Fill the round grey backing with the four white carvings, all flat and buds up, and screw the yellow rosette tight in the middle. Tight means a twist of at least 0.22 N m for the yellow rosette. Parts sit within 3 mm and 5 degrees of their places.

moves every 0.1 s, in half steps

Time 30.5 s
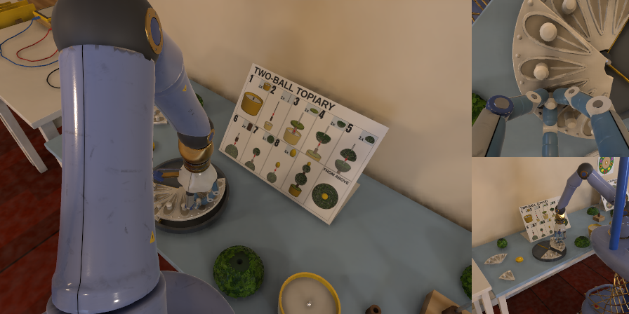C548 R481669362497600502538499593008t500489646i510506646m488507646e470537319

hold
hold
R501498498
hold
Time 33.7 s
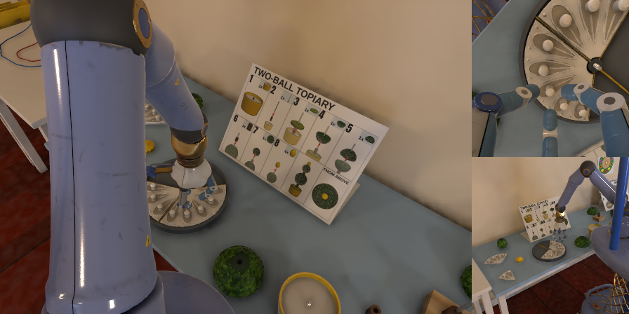C548 R478664361496600503537498593029t500477647i519511647m480511647e469533315

hold
hold
B500501500
B499504500
B498507500
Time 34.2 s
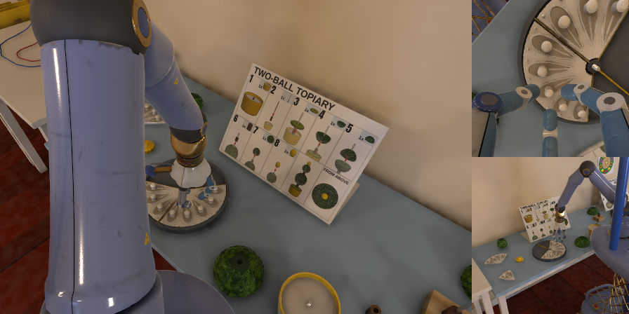C548 R477664362496600503537498593029t500477647i519511647m480511647e468533316

B498511500
B497516500
B496520500
B495523500
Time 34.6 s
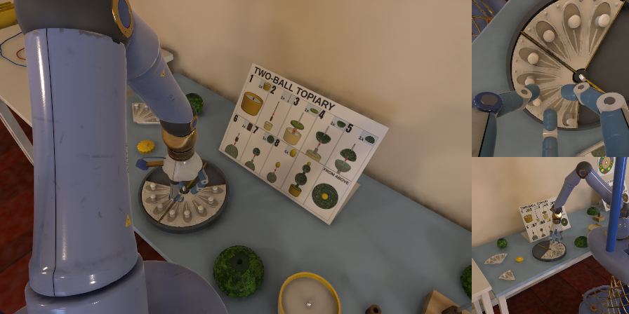C548 R471664367496600503537498593029t500477647i519511647m480511647e463533320

B494526500
B493529500
B492533500
B492536500
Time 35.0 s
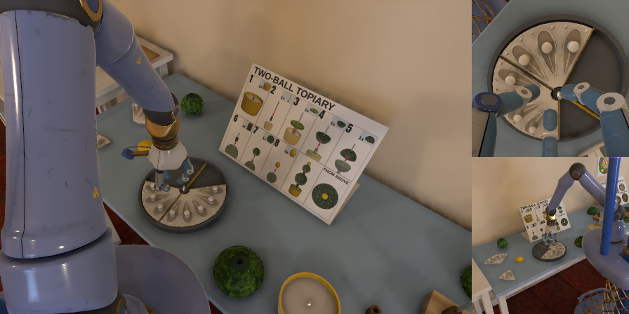C548 R461664376496600503537498593029t500477647i519511647m480511647e453533328

B492538500
B491540501
B490541501
B490543500
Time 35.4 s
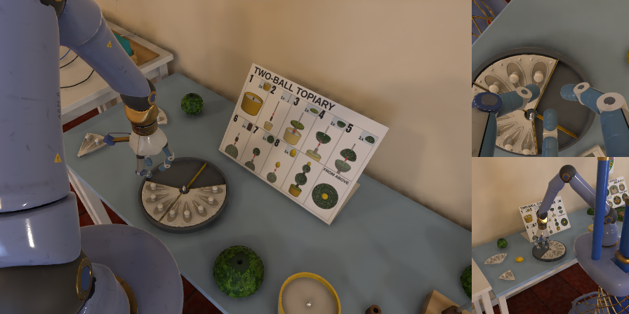C548 R447664387496600503537498593029t500477647i519511647m480511647e440533340

B490544500
B490545500
B490545500
B490544500
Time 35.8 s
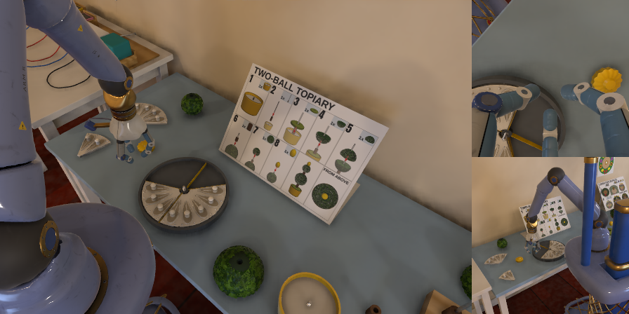C548 R432664400496600503537498593029t500477647i519511647m480511647e425533352

B490544500
B491542500
B491541500
B491540500
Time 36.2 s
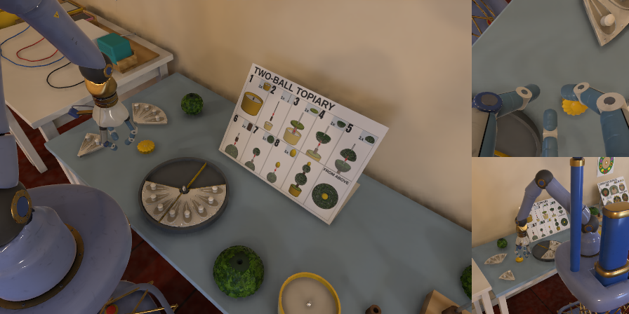C548 R418664412496600503537498593029t500477647i519511647m480511647e410533365

B491538500
B492535500
B493533500
B493530501
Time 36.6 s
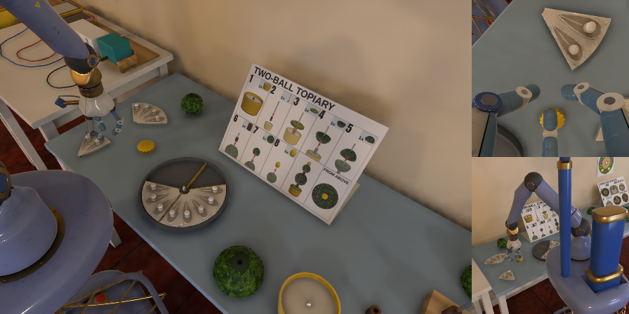C548 R406664422496600503537498593029t500477647i519511647m480511647e398533375

B494527501
B495523500
B495520500
B496516500
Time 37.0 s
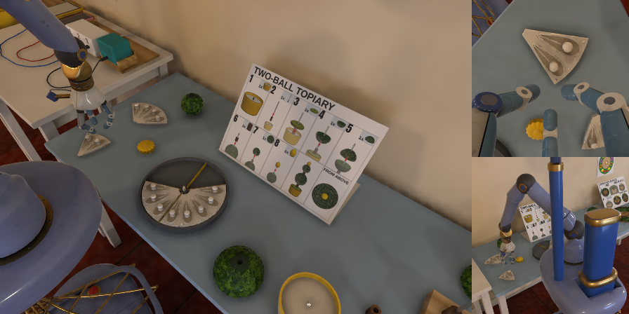C548 R398664428496600503536498593029t500477647i519511647m480511647e390533382

B498512500
B498508500
hold
hold
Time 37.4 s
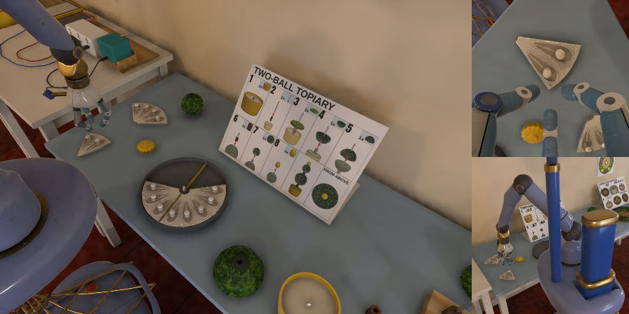C548 R396664430496600503536498593029t500477647i519511647m480511647e387533384

hold
hold
hold
hold
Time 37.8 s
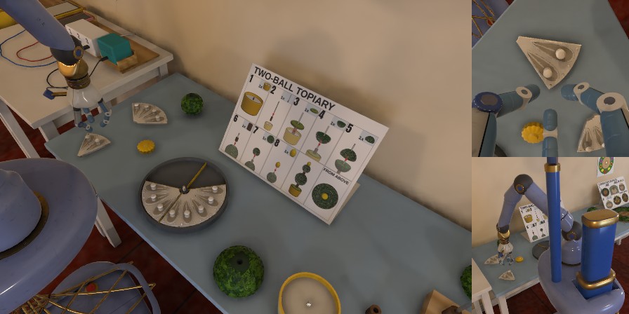C548 R396664430496600503536498593029t500477647i519511647m480511647e387533384

R495508497499508497500
R486518496495514496500
R483532494495516496500
R485542495495516496500
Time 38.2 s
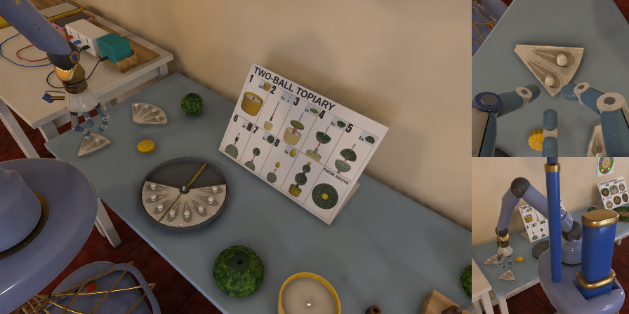C548 R393669429499600501545500589029t500477647i519511647m480511647e383536386

R493536497497510497500
R498522499
R500510500
hold
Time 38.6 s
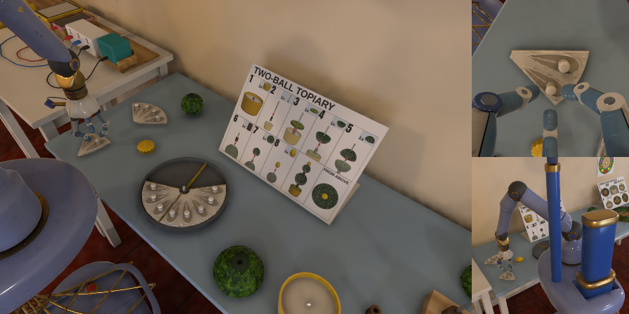C548 R393673429500600500548500588029t500477647i519511647m480511647e381540390

hold
hold
R504510500
R506520501t500504500i498498500m503498500
R504526502t500506500i496497500m505497500
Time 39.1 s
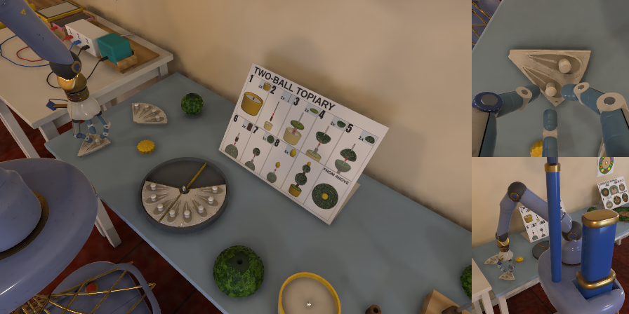C548 R393676429500600500548500588028t500478647i519511647m481511647e382542391

R502528501t500506500m505497500
R501524498t500506500i496498500m505497500
R500514500t500506500i495498500m505497500
R500506500t500506500i496498500m505497500
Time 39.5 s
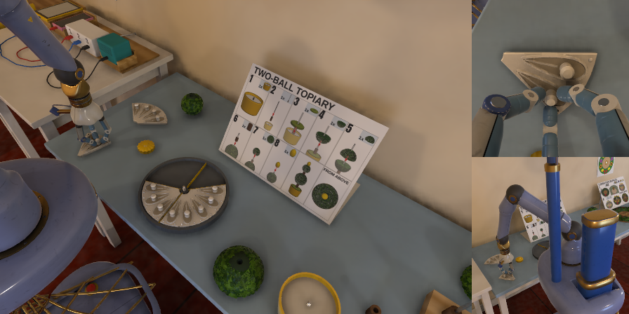C548 R393680429500600500548500588015t500486647i514508647m487507647e383545394

R500504500t500506500i495497500m506497500
Rt500503498i497498498m504498498
Rt500505497i493496496m508496495
Rt500506496i491495495m509495494
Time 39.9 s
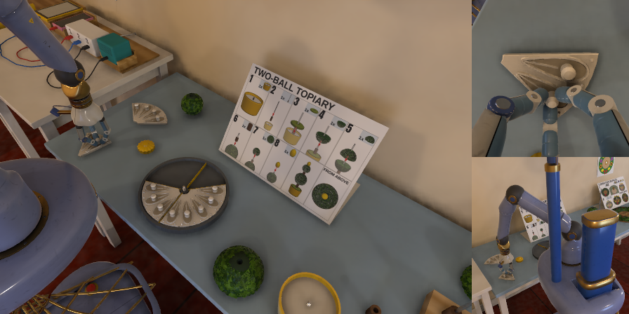C548 R393681429500600500548500588010t500489647i513507647m489506647e383545394

R500498500
R500492500
R500486500
R501472498
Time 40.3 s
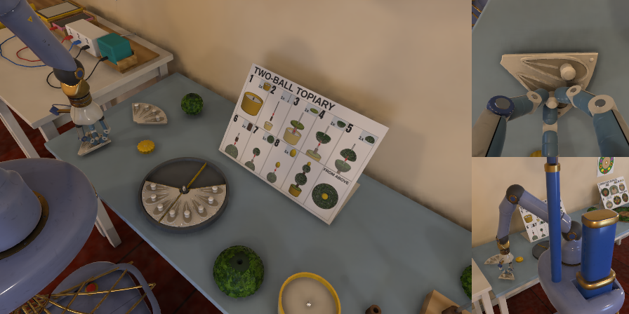C548 R393680429500600500548500588009t500489646i512507646m489506647e383544393

R501462498
R500460500
R500470500
R500484500
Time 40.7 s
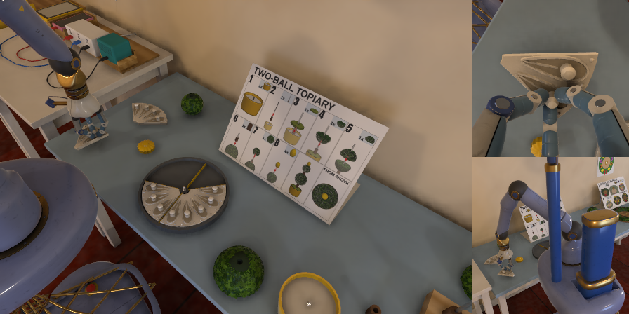C548 R393672429500600500548500588009t500489646i512507646m489506647e382539389

hold
hold
hold
R500488500
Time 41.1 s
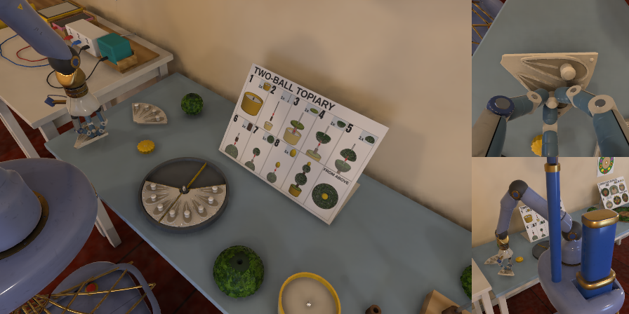C548 R393671429500600500548500588009t500489646i512507646m489506647e382539389

R503476499
R511478494500502500500
R526484488500504500500
R547492480500508500500
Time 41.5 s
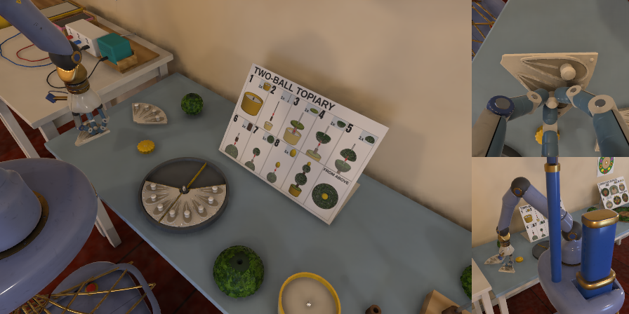C548 R397667427500600500550500587009t500489646i512507646m489506647e383536386

R566496471499512502500
R586498460499514502500
R602500454500516500500
R608500451500518500500i491496495m508497495
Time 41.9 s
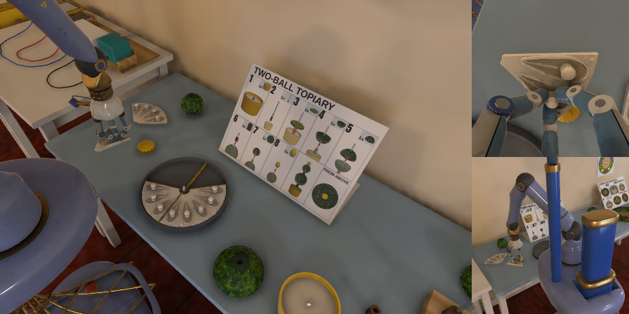C548 R417667419500600500559500581009t500489646i512507646m489506647e395534384

R611498450500518500500
R613498451500518500500
R613500451500518500500e567504484
R611500450502518501500e565506483
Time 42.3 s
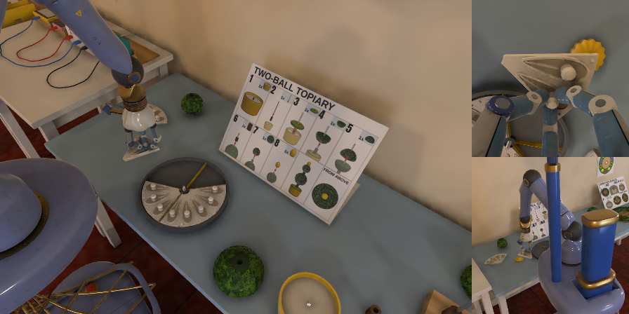C548 R442667409499600501569500572009t500490646i512507646m489506646e410533381

R612500448502518501500
R611498450500518500500
R613498451500520500500
R610498452500518500500
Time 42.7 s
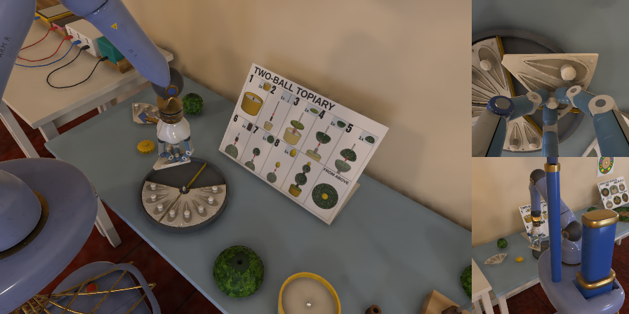C548 R466667398498600501579501561009t500490646i512507646m489506646e425536377

R606500452500518500500
R595500456500516500500
R578500463501512498500
R558500474501510498500
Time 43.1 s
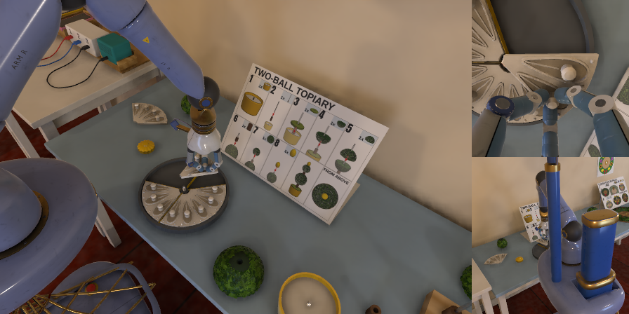C548 R485667389498600502585501553009t500490646i512507646m489506646e437541373

R536504484
R519510493500502500500
R505514498
R500510500
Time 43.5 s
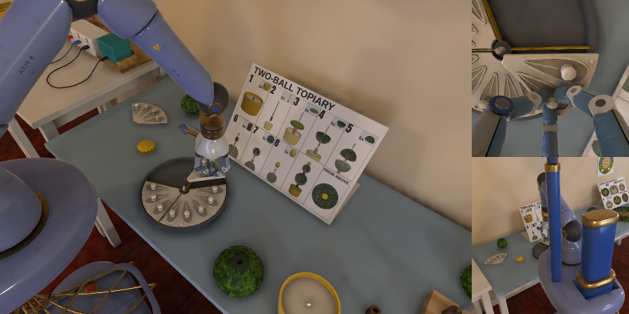C548 R489669388498600502586501551009t500490646i512507646m489506646e440544372

hold
hold
R502508501501500503500
R503520499502498505500m508498497
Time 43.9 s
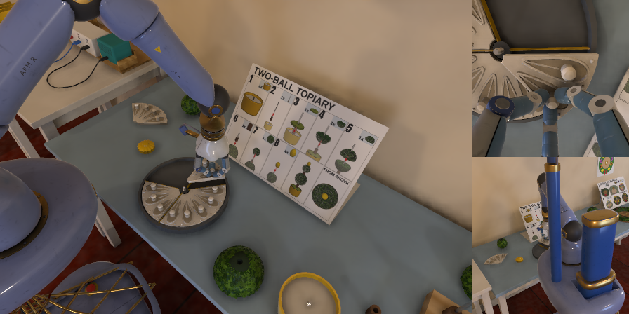C548 R489671388496600502586502551009t500490646i512507646m489506646e441544372

R503526499
R500524500
R498520499
R500516500
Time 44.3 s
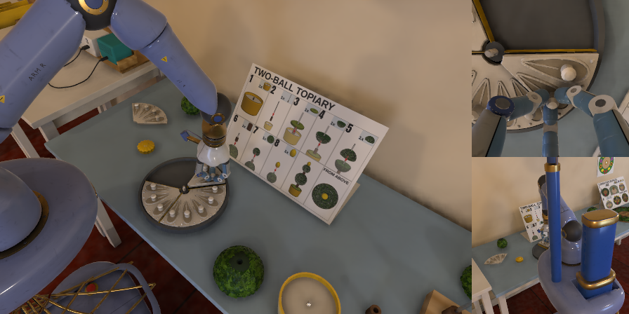C548 R489676388495600502586503552009t500490646i512507646m489506646e444548372

R502512501
R500510500
R500508500
R500506500t500503498i493497496m506498497
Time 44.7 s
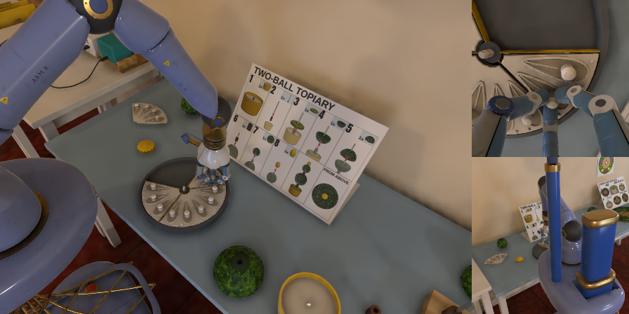C548 R489678388495600502586503552009t500490646i512507646m489506646e446550373

Rt500501499i497499499m502499499
R500500500t500499500i500501500m499501500
Rt500499500i501501500m498501500
Rt500498500i501501500m498502500
Rt500498500i502501500m497502501
Rt500493500i505503500m494504501
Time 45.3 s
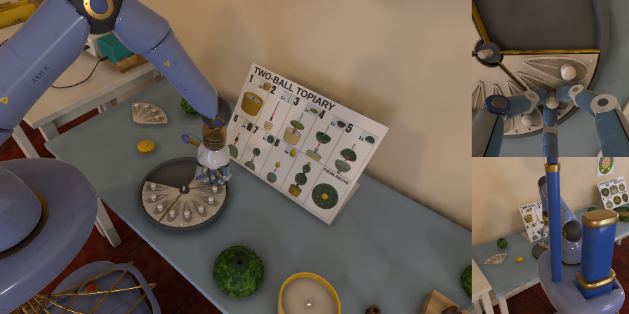C548 R489678388496600502586503552014t500486646i515509647m487507646e446550373

Rt500491500i507504500m491505501
Ri505503500m490506501
Ri502501500m491505501
R500496500m493504501
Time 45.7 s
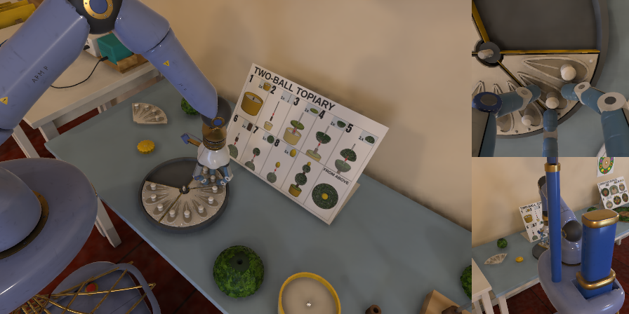C548 R489678388496600502586503552030t500478646i520512647m479512646e446550373

R500484500
R499470502500498500500m499500501
R496456505500496500500m503498500
R489454515500488500500m504498500
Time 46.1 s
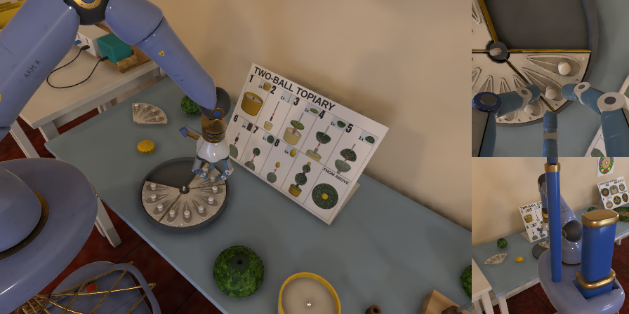C548 R489671389496600503584502554031t500478646i520512646m478513647e443546372

R477470531498474499500
R465488552498460499500m502499500e469494523
R451496574498444499500e468500532
R439498589500430500500e465502532
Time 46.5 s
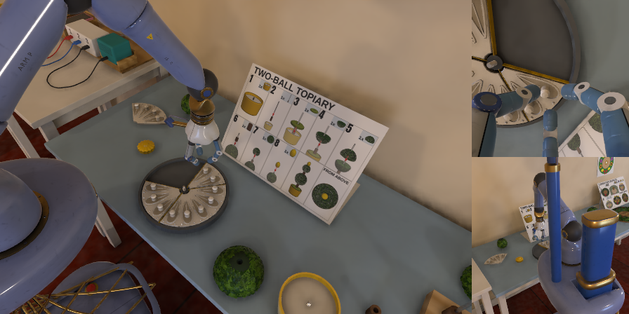C548 R480668402496600500561502580030t500478646i520512646m480511647e436543376

R433500597501422498500
R432500601501420498500
R431500603501420498500
R428500604501420498500
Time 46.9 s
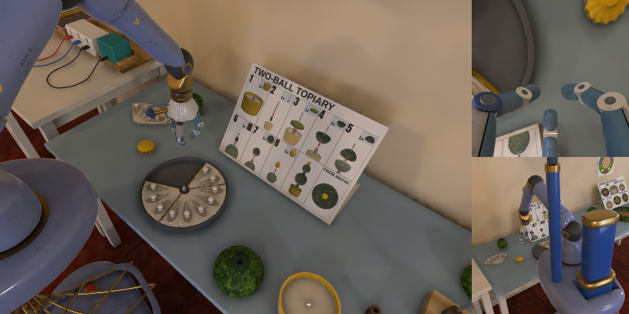C548 R465668424498600498504502600029t500478646i520512646m480511647e429545383

R429500602501420498500
R431500603503420499500
R432500601503420499500
R432500601503422499500
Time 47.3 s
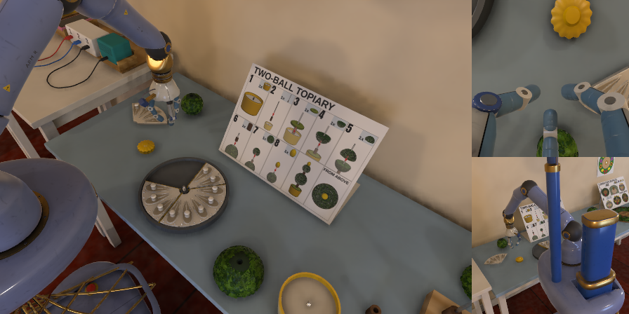C548 R449668446500600498446502584029t500478646i520511646m480511647e423551390

R432500601502422501500
R437500594502426501500
R445500581504436500500
R455504565504448500500
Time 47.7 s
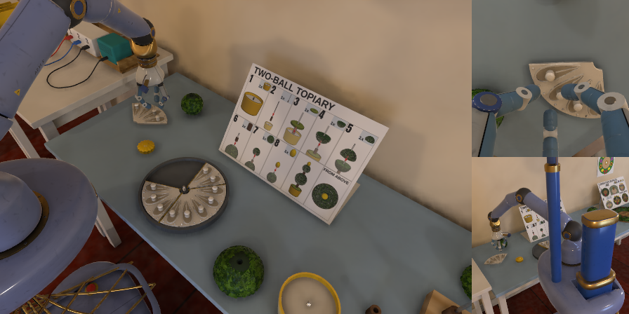C548 R436668465500600499411501546029t500478646i520511646m480511647e419560398

R469514543502466501500
R484522526502480501500
R493524510
R499520502
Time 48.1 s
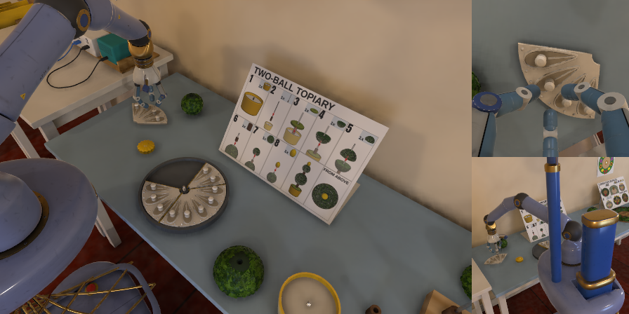C548 R432673469500600500406500534029t500478646i520511646m480511647e418567401

hold
R500502500
hold
hold
R503510499e494504504
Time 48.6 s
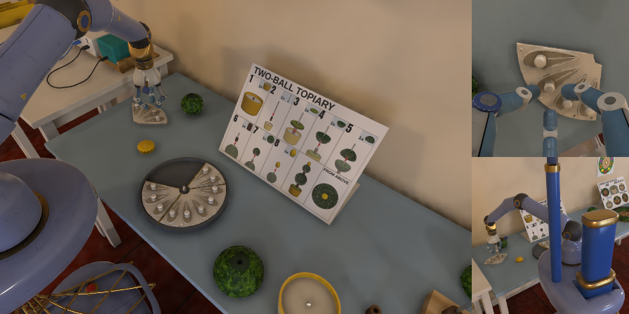C548 R432673470500600500406500535029t500478646i520511646m480511647e418568401

R503522497t500502500i498499500m503498500
R501528498t500504500i496498500m505497500
R501528498t500504500i496498500
R500522500t500504500i496498500m505497500
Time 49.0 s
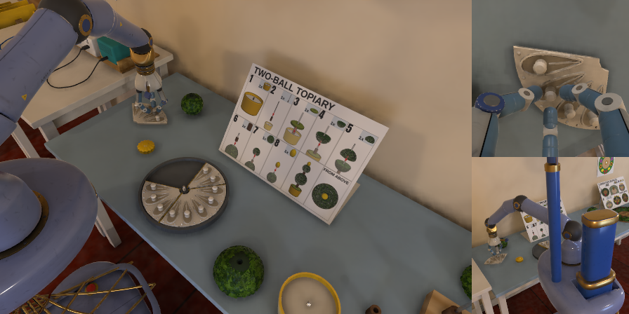C548 R433679469500600500406500535022t500481646i517510647m484509647e417571403

R500516500t500504500i496497500m505497500
Rt500504500i496497500m505497500
R500502500t500504500i496497500m505497500
Rt500504500i495498500m501499499
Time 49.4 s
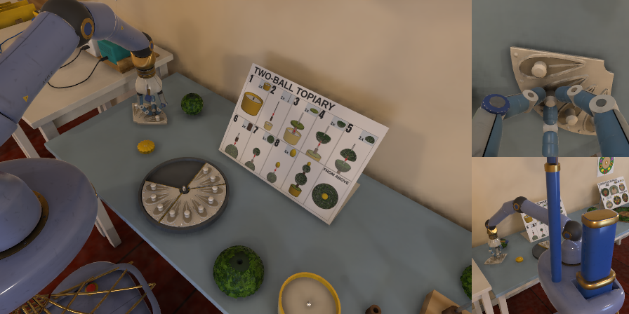C548 R433681469500600500406500535013t500486647i513507647m488507647e418573403

Rt500501499i498499499m503498498
Rt500504498i495497497m507496496
Rt500507496i491495494m511494494
R500494500t500506498i493496496m509495496
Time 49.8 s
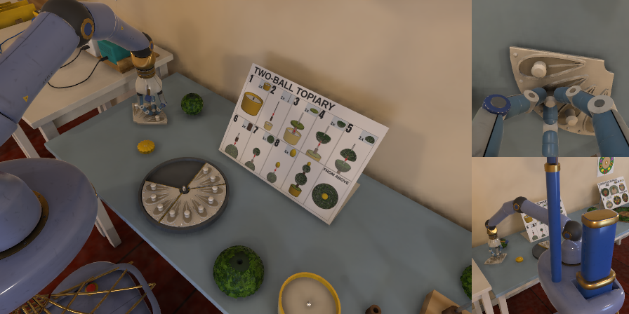C548 R432681469500600500406500535010t500487646i512506646m490506646e418573403

R500486500m508496496
R501472498
R501460498t500505497i493496496
R500460500i492496496m508495496
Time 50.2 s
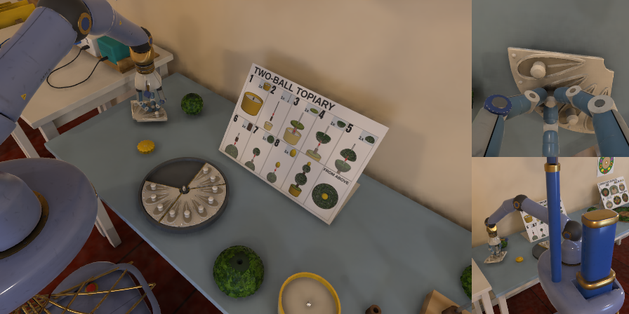C548 R433676469500600500406500535009t500487646i512506646m490506647e417569402

R500468500t500506497i491495495m509494495
R500482500t500507497i490494495m510493494
Ri490494494
hold
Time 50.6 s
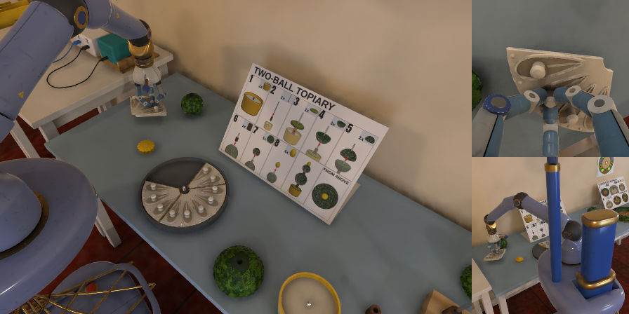C548 R433672469500600500406500535009t500487646i512506646m490506647e417566401

hold
R501488498
R502478496500498500500
R505476489500494500500
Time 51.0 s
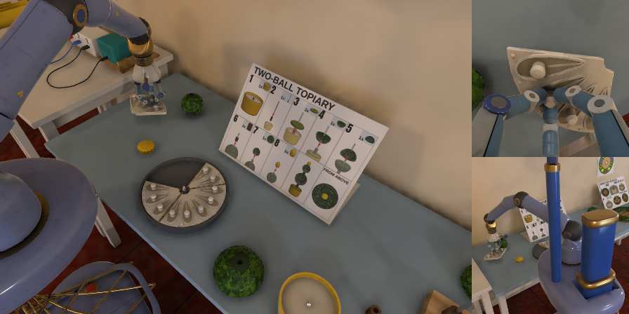C548 R433669469500600500406500534009t500487646i511506646m490506646e417565401

R511480476500490500500
R520488456499482502500
R529496436499474502500
R541500415501464503500
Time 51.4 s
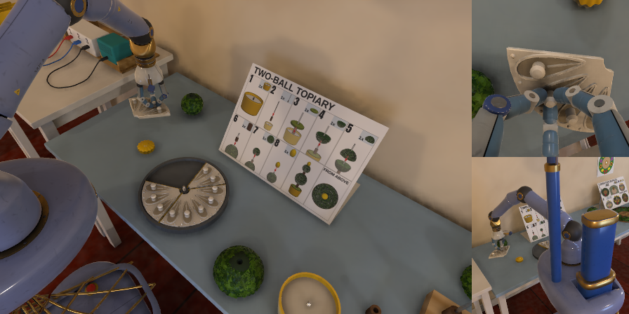C548 R437667460500600500402500522009t500487646i511506646m490506646e421557395

R548498401501458503500
R549498393498454504500
R550498391498452504500
R553500390498452504500
